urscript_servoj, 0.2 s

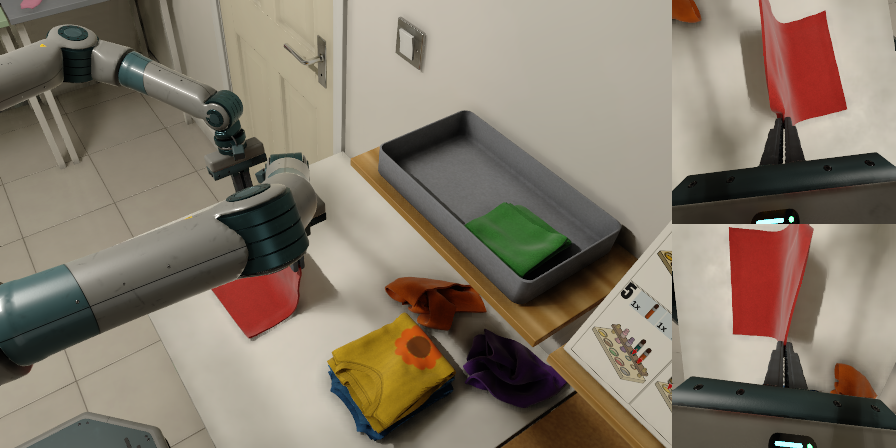R joints 100 14 -126 84 -76 58 -27, 664 -75 145, 2 0 -100, 100 0 2, 4. L joints 81 35 -98 86 91 -64 138, 666 152 112, 2 -25 -97, -100 3 -3, 5. Torso joints 781. Base. Camera 298 -794 1115, 37 58 -73, 84 -54 0
servoj([1.7488, 0.2493, -2.1925, 1.4608, -1.3232, 1.0194, -0.4739]) # right
rq_move(248) # right
servoj([1.4054, 0.6034, -1.7116, 1.5069, 1.5914, -1.1212, 2.4122]) # left
rq_move(246) # left
set_torso([0.781])
set_base([0.000, 0.000, 0.0000])

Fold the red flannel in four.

servoj([1.7071, 0.2258, -2.1990, 1.3829, -1.3412, 0.9998, -0.5060]) # right
rq_move(244) # right
servoj([1.3840, 0.5645, -1.7229, 1.4195, 1.5781, -1.0897, 2.3659]) # left
rq_move(241) # left
set_torso([0.783])
set_base([0.000, 0.000, 0.0002])
